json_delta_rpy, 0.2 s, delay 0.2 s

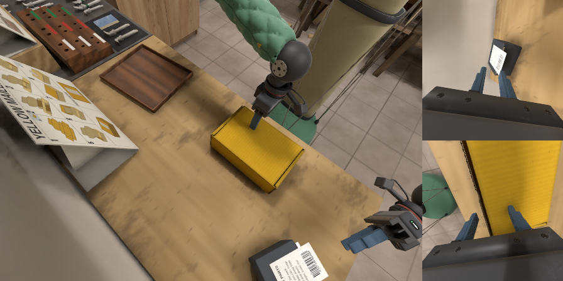R 644 98 95, 11 1 -99, 99 13 11, 66. L 755 466 128, 91 -26 -31, -30 9 -95, 28. Base. Camera 1007 244 612, -33 -32 -89, -76 65 5

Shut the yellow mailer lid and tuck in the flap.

{"right": {"position": {"x": -0.5, "y": 0.0, "z": -2.3}}}
